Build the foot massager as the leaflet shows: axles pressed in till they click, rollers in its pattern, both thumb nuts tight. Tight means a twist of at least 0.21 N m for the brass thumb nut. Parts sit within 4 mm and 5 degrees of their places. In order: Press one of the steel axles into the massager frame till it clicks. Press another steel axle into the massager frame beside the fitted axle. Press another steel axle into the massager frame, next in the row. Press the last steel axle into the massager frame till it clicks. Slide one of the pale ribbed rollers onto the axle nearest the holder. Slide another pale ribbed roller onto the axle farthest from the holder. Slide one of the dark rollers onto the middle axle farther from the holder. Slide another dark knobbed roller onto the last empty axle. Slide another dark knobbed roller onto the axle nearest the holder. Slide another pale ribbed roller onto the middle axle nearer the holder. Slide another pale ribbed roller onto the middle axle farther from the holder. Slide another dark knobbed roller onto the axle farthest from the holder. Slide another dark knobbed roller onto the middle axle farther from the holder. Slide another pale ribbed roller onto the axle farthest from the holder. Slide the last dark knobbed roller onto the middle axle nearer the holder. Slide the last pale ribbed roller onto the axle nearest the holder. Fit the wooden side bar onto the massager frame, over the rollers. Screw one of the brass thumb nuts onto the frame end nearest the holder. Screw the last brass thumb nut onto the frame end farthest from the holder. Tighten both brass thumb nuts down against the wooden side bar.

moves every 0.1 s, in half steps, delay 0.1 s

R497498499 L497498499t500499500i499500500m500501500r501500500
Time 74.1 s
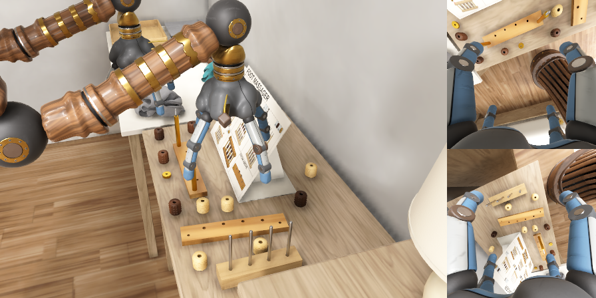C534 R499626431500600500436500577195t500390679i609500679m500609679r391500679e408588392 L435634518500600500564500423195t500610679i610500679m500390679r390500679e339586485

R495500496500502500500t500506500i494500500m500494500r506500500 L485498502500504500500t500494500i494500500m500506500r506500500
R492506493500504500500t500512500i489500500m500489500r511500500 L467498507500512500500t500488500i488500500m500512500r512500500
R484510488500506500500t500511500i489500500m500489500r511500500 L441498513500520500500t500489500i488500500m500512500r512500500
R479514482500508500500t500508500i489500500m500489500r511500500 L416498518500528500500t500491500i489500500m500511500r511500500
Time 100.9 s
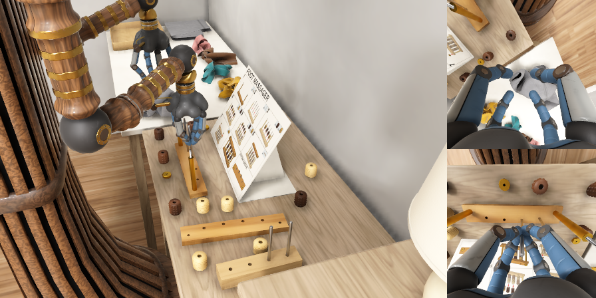C534 R469683535502600500550499587002t500490679i511499679m500512679r490500679e420615442 L433656605500600500411500454059t500539679i539500679m500461679r461500679e347607552

R501500497t500503498i495500497m500495497r505500497
R499498498t500499500i501500500m500501500r499500500
Rt500498500i501500500m500501500r499500500
R496494497t500498500i502500500m500501500r499500500
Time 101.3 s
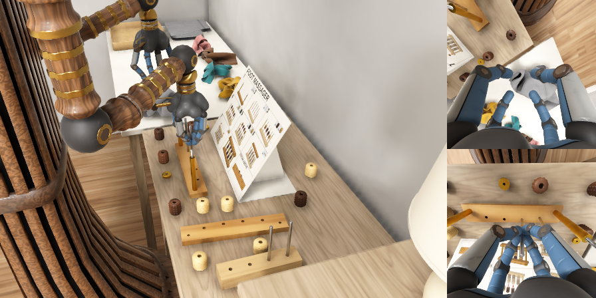C534 R469683535502600500550499587006t500489679i513500679m500514680r488500680e420615442 L434656605500600500411500454059t500539679i539500679m500461679r461500679e347607552

R496490497t500498500i502500500m500501499r499500499
R496476497t500495500i506500500m500504499r495500499
R499456498t500490500i510500500m500510498r488500498
R501432497t500487500i512500500m500514498r484500498
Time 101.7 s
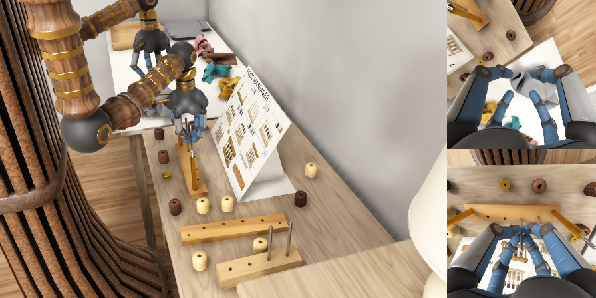C534 R469677535502600500550499587016t500483679i518500679m500518679r482500679e421615442 L434656605500600500411500454059t500539679i539500679m500461679r461500679e347607552

R500418496m500509500r490500500
R503428489r496500501
R509444479t500499500m500500501
R521458451
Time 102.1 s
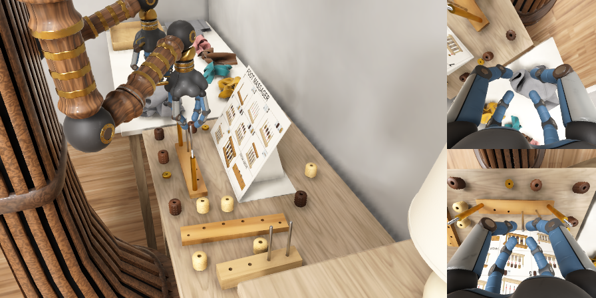C534 R470662533502600501550498587035t500473679i527500679m500527679r473500679e422615442 L434656605500600500411500454059t500539679i539500679m500461679r461500679e347607552

R532470427
R538480409
R543486402498500501500
R544492399e456496495
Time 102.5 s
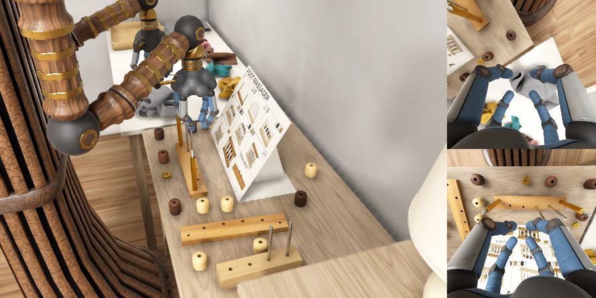C534 R478657515501600501550498587034t500473679i527500679m500527679r473500679e411615439 L433656605500600500411500454059t500539679i539500679m500461679r461500679e347607552

R544494399
R544496399
R544498399
R546498398
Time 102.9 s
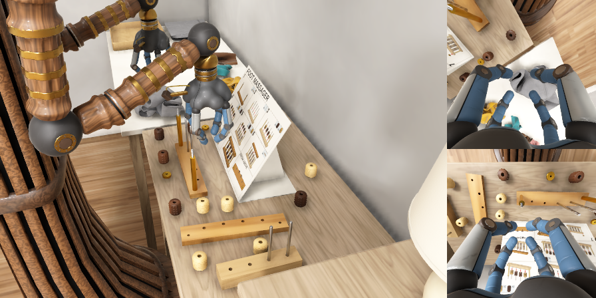C534 R487656496501600501550499587034t500473679i527500679m500527679r473500679e405614438 L434656605500600500411500454059t500539679i539500679m500461679r461500679e347607552

R546498398
R544498399498500501500
R544498399
R545498401
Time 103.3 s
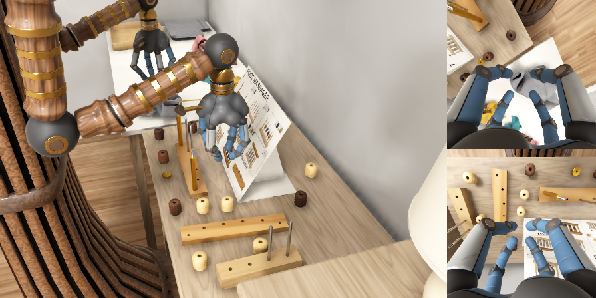C534 R499655471500600501550499587034t500473679i527500679m500527679r473500679e405614437 L434656605500600500411500454059t500539679i539500679m500461679r461500679e347607552

R545498401
R544498399
R544498399
R543498402
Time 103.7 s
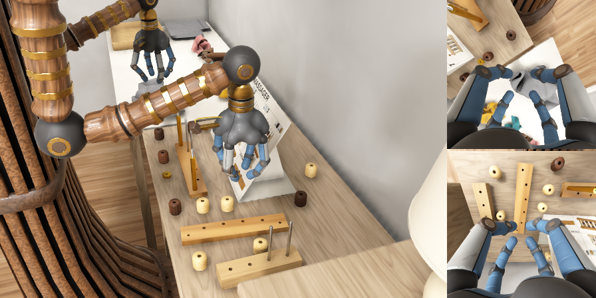C534 R508655452500600501550499587034t500473679i527500679m500527679r473500679e409615437 L434656605500600500411500454059t500539679i539500679m500461679r461500679e347607552

R543502402
R543504402
R541508406
R534514419
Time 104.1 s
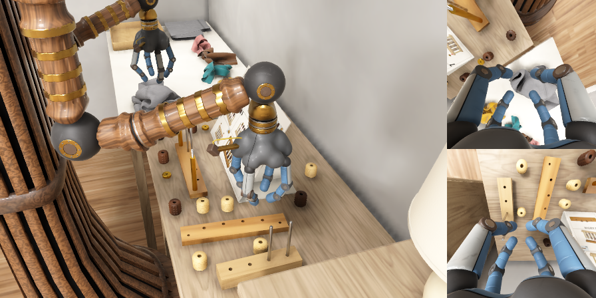C534 R518656430500600501550499587034t500473679i527500679m500527679r473500679e417616435 L434656605500600500411500454059t500539679i539500679m500461679r461500679e347607552

R526522437
R514530464497500499500
R504530486
R499520498
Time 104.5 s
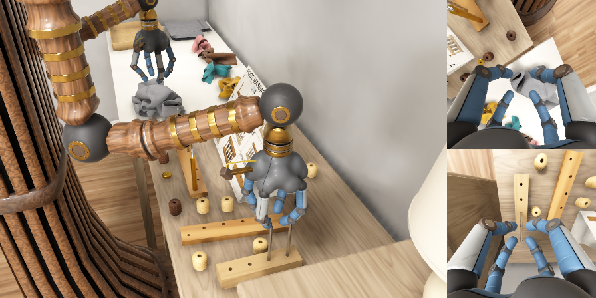C534 R523662419499600501550500587034t500473679i527500679m500527679r473500679e424616434 L434656605500600500411500454059t500539679i539500679m500461679r461500679e347607552

R498508501
hold
hold
hold
hold
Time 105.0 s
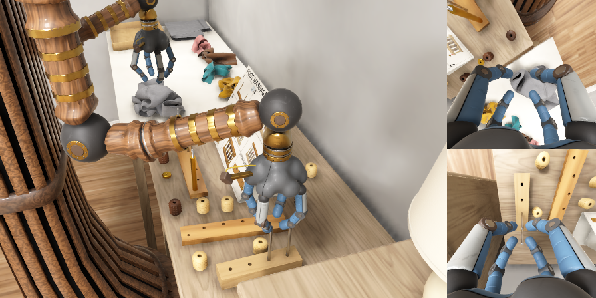C534 R523664419500600500550500587034t500473679i527500679m500527679r473500679e423616434 L434656605500600500411500454059t500539679i539500679m500461679r461500679e347607552

hold
R497500502
hold
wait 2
R498516501t500505500i495500500m500495500r505500500
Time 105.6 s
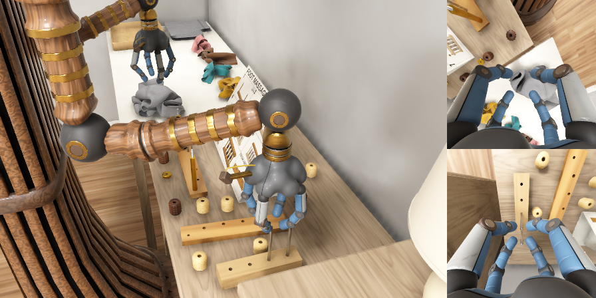C534 R523664419500600500550500587034t500473679i527500679m500527679r473500679e423616434 L434656605500600500411500454059t500539679i539500679m500461679r461500679e347607552

R497538504500502500500
R497560504t500505500i494500500m500495500r505500500
R498574501t500505500i494500500m500494500r506500500
R497564499t500505500i494500500m500495500r505500500
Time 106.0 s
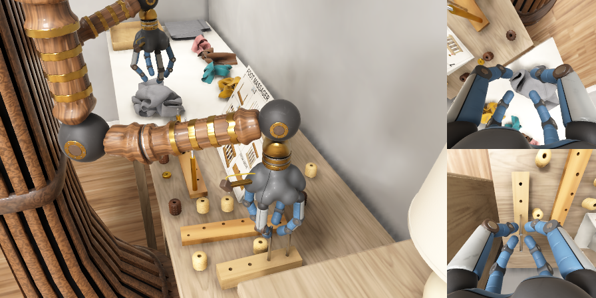C534 R523674420499600500550500586024t500479679i522500679m500522679r478500679e421616434 L434656605500600500411500454059t500539679i539500679m500461679r461500679e347607552

R497544499t500505500i494500500m500494500r506500500
R497522499t500505500i494500500m500494500r506500500
R497508499t500505500i494500500m500494500r506500500
R497504499t500506499i493500499m500494499r506500499
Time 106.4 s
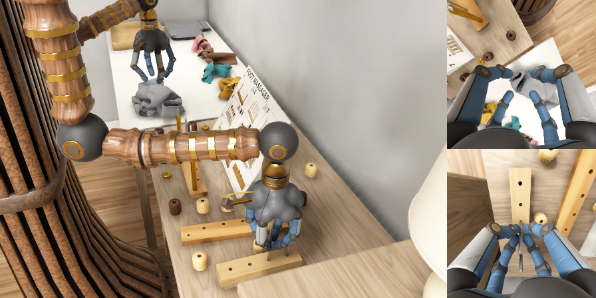C534 R523683420499600500550500586012t500484679i516500680m500516680r484500680e421616434 L434656605500600500411500454059t500539679i539500679m500461679r461500679e347607552

Rt500506500i493500499m500493499r507500499
Rt500501500m500498499r502500499
Rt500504497i491500495m500491495r508500495
Rt500509493i485500490m500485490r515500490
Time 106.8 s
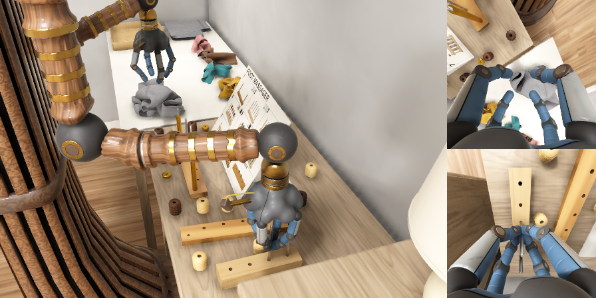C534 R523683420500600500550500586005t500488680i512500681m500513680r487500680e420616434 L434656605500600500411500454059t500539679i539500679m500461679r461500679e347607552

R499498498t500513492i481501487m500481488r520500488
R497478499t500512493i482501488r518500489
R497458499
R497446502
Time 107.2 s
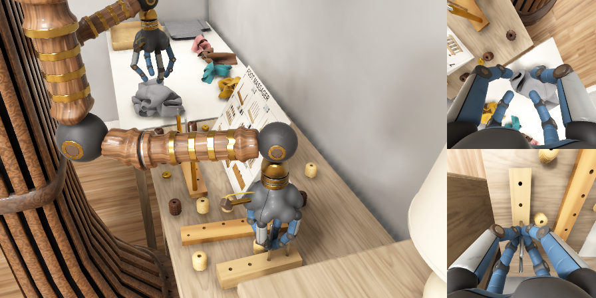C534 R523681420500600500550500586002t500489678i510500679m500511679r488500679e420616434 L434656605500600500411500454059t500539679i539500679m500461679r461500679e347607552

R495442507
R486450528
R472464552
R462476574
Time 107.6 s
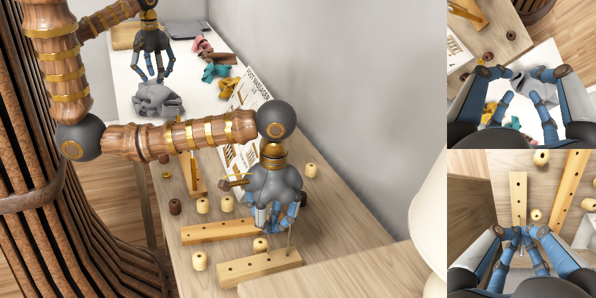C534 R522670423500600500550500586002t500489678i510500679m500511679r488500679e419616434 L434656605500600500411500454059t500539679i539500679m500461679r461500679e347607552

R454484590e462498514
R453488595
R452492594
R453496595
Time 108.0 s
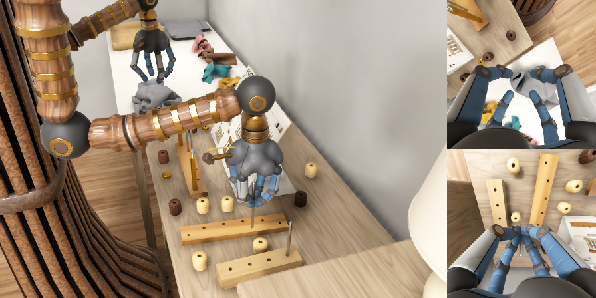C534 R511665444500600499550500586002t500489678i510500679m500511679r488500679e408615437 L433656605500600500411500454059t500539679i539500679m500461679r461500679e347607552

R454498593
R454498593
R452498594
R452498594
